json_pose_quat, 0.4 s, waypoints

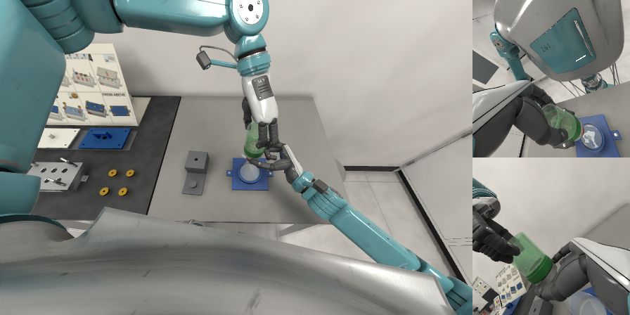R 375 2 152, 1 100 0, 100 -1 0, 31, tips 17 15 125, 15 78 125, 6 45 63. L 370 11 235, 1 0 -100, 79 61 1, 48, tips 16 -13 124, 21 -73 126, 4 -77 125. Base. Head 11 59. Camera 121 13 540, 50 9 -86, 18 -98 0
{"right": {"position": [0.375, 0.002, 0.152], "rotation": [0.498, -0.502, -0.499, -0.501], "gripper": 0.031, "thumb": [0.017, 0.015, 0.125], "index": [0.015, 0.078, 0.125], "middle": [0.006, 0.045, 0.063]}, "left": {"position": [0.370, 0.011, 0.235], "rotation": [0.004, 0.443, 0.896, 0.002], "gripper": 0.048, "thumb": [0.016, -0.013, 0.124], "index": [0.021, -0.073, 0.126], "middle": [0.004, -0.077, 0.125]}, "base": [0.000, 0.000, 0.000], "head": [0.185, 1.033]}

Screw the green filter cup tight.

{"right": {"position": [0.374, 0.002, 0.153], "rotation": [0.497, -0.502, -0.501, -0.500], "gripper": 0.017, "thumb": [0.018, 0.035, 0.121], "index": [0.017, 0.059, 0.122]}, "left": {"position": [0.370, 0.011, 0.234], "rotation": [-0.001, 0.795, 0.607, 0.000], "gripper": 0.031, "thumb": [0.018, -0.052, 0.113], "index": [0.020, -0.046, 0.117], "middle": [0.004, -0.066, 0.122]}}
